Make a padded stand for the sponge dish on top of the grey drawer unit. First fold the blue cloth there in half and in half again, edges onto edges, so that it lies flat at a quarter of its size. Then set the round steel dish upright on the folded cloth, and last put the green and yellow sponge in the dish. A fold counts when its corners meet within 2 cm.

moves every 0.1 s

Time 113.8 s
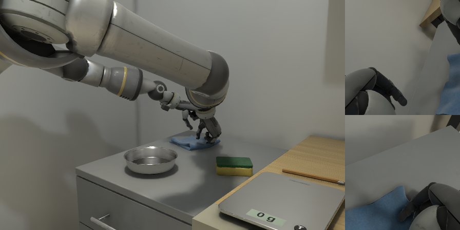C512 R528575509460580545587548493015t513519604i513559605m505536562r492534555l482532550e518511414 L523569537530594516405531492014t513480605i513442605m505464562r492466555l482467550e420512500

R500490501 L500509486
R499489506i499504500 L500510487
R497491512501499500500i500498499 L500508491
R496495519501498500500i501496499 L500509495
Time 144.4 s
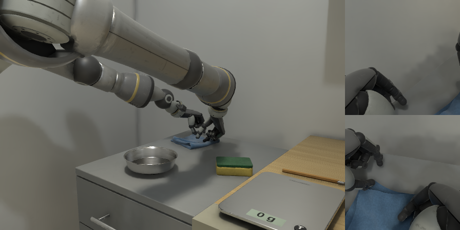C512 R527575514436577508568551553015t513520604i513558605m505536562r492534555l482532550e505510430 L528577538534594497426524438013t513478604i513441605m505464562r492466555l482467550e434513486

Lt499504501
Ri499502500
hold
Lt499505500
hold
R501499500i499503500 L501501500t498505501
R501497500i499503501 L501498500t498505501
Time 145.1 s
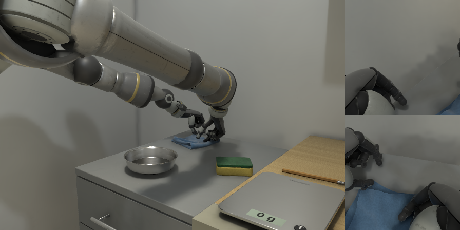C512 R528575514436577508568551553015t513520604i513558605m505536562r492534555l482532550e506510429 L528576538534594497426524438014t513480604i513441605m505464562r492466555l482467550e434513486

R501495500i499503501 L500495500
R500493501 L499492501
R500493500i499500500 L499491501t500499500
R500493500i500498499 L500491500t501497500
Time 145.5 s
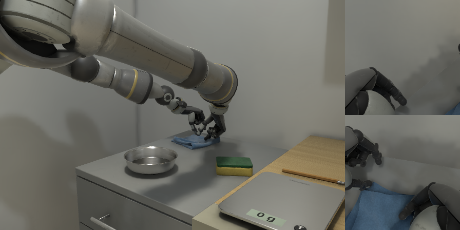C512 R528572514436577508568551553016t513520604i512561606m505536562r492534555l482532550e508509428 L528573538534594497426524438018t512483605i513441605m505464562r492466555l482467550e431511491

R500494500 L499493501
R499494501 L496493501
R499495501 L491494500e483489520
R498496502501500500500 L482495500e475487526
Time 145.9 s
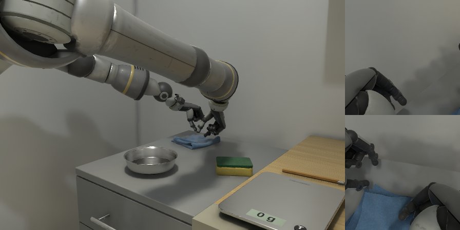C512 R528570514436577508568551553015t513520604i512559605m505536562r492534555l482532550e509508427 L526570539534594497426525438015t512481605i513441605m505464562r492466555l482467550e426508497

R497497503502501500500 L475498496499499500500
R497498504503501499500 L472498491499496499500
R495499506504501499500 L474499486498493498500
R493500509506502499500 L478500484498489496500
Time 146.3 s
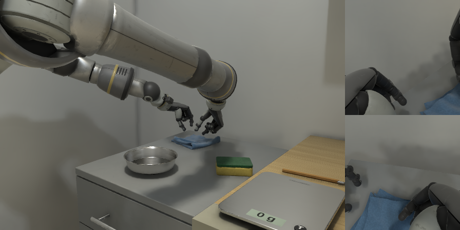C512 R526569516437577512569548554015t513520604i512559605m505536562r492534555l482532550e510508425 L515569535535594498430525433015t512481605i513441605m505464562r492466555l482467550e410508507

R493500510507503498500 L483500482498487495500
R493500510507502498500 L486500483498487495500
R493500509506502499500 L489500486499489496500
R494501508505502499500 L491501489499492497500e492508499
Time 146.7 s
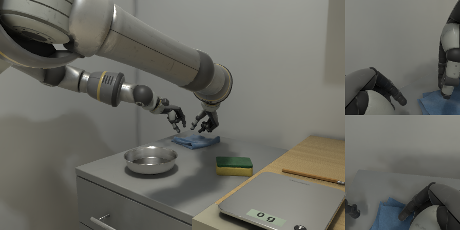C512 R523568521440577522572540556015t513520604i512559605m505536562r492534555l482532550e511510423 L508569528542591503447527420015t512481605i513441605m505464562r492466555l482467550e400516507

R496500505 L495501493499495498500e496503500
R498500503502500500500 Le498502500
hold
R500501500500500500500 L500501500
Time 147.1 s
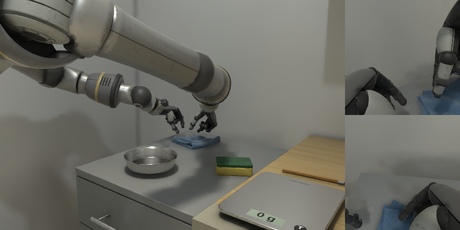C512 R522569523440576524573539557015t513520604i512559605m505536562r492534555l482532550e511511423 L507569527543590504449527418015t512481605i513441605m505464562r492466555l482467550e399518507

hold
hold
hold
R495505501 L496506498
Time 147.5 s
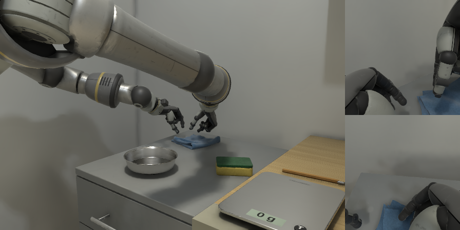C512 R522569523440576524573539557015t513520604i512559605m505536562r492534555l482532550e511511423 L507569527543590504449528418015t512481605i513441605m505464562r492466555l482467550e399517507

R491509503 L492510496
R491510503 L492511497
R496509502 L496509499
R499509500 L499509499
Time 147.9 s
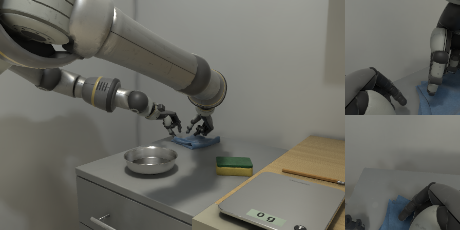C512 R519572523440576524573539557015t513520604i512559605m505536562r492534555l482532550e509512424 L505573526543590504449528418015t512481605i513441605m505464562r492466555l482467550e397520507

R500508499 L500509500
R500508500 L500508500
R501507500 L501507500
R500504500
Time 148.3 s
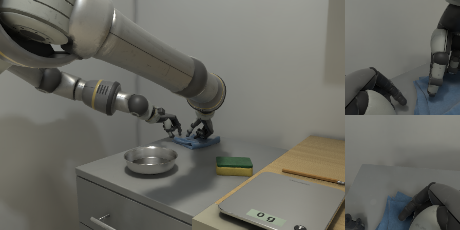C512 R519576523440576524573539557015t513520604i512559605m505536562r492534555l482532550e508514425 L505576526543590504449528418014t513479605i513441605m505464562r492466555l482467550e397522506

L500504500
R501502501 Lt499501500
R502502501 Lt499502500
R503501502i500501501
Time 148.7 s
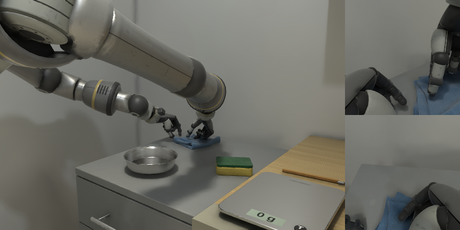C512 R520576523440576524573539557014t513520604i513557605m505536562r492534555l482532550e507514426 L505576526543590504449528418013t514478604i513441605m505464562r492466555l482467550e397522505

R504501502
R504501502i500503501 L500503500t498503500
R503500502 Lt498504500
R503500502i499504501
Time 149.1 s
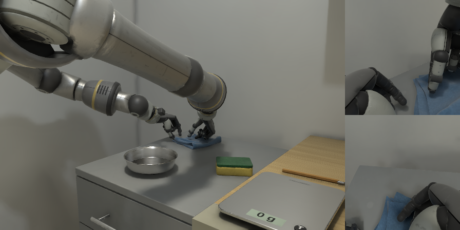C512 R521576524440576524573539557014t513520604i513557605m505536562r492534555l482532550e506514427 L505576526543590504449527418013t513479604i513441605m505464562r492466555l482467550e397522505

R503500502i499505501
Lt497505501
R501501501
Ri499505500
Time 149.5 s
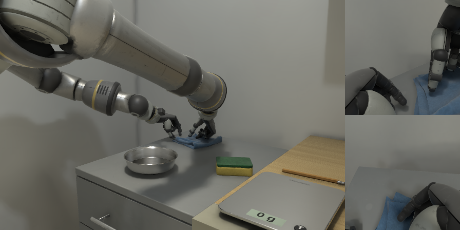C512 R521576524440576524573539557014t513520604i513557605m505536562r492534555l482532550e505513428 L505576526543590504449528418014t513479604i513441605m505464562r492466555l482467550e397522505

Lt497505501
Ri498506500
R501501501 Lt497506501
R503501501i498506501
R504501501
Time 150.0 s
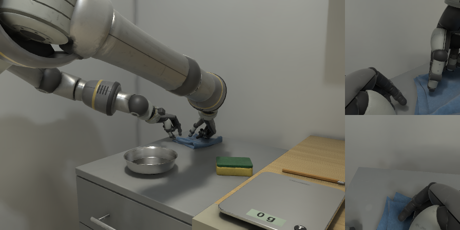C512 R522576525440576524573539557015t513520604i513558605m505536562r492534555l482532550e504513429 L505576526543590504449528418014t513479604i513441605m505464562r492466555l482467550e398522505

R504501501
R504501501
R503501501i499507501 Lt497506501
R503501501 Lt497507501
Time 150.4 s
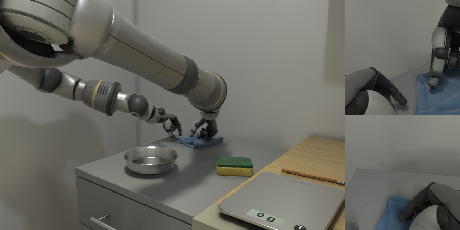C512 R523576525440576524573539557015t513520604i512558605m505536562r492534555l482532550e503513431 L505576526543590504449528418014t513479604i513441605m505464562r492466555l482467550e398522505

R503502501
R503502501
L499504500500500501500t497507500
hold
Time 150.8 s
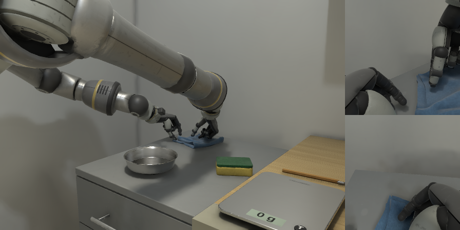C512 R524576525440576524573539557015t513520604i513558606m505536562r492534555l482532550e502512432 L505576526543590504449527418014t513480605i513441605m505464562r492466555l482467550e398522505

hold
R500498500i498507500
R501495499
R501494499 L499500500t496507501
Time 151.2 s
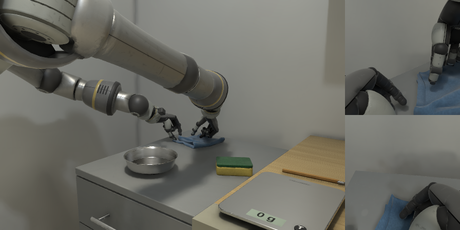C512 R524574525440577524573539557018t513520604i512564606m505536562r492534555l482532550e503512431 L505576526543590504449527418015t513480604i513441605m505464562r492466555l482467550e398522506

R500493500 L498497500
R500492501i501496500 L498495500
R501492499i501494500 L499493500
R501492497 L499492501t501498500e499493504
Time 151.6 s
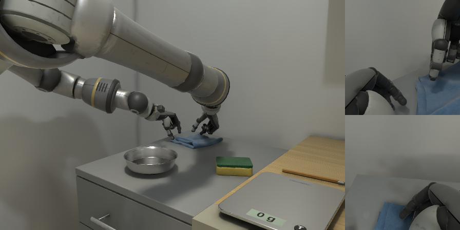C512 R524571525440577524573539557017t513520604i512562606m505536562r492534555l482532550e506511429 L504574526542590504449527418021t509486605i513441605m505464562r492466555l482467550e397521506

R501491495 L498492502t503495499e498492504
R503492492 L497492504t503494499
R502493490 L496491506
R502497493 L495490509
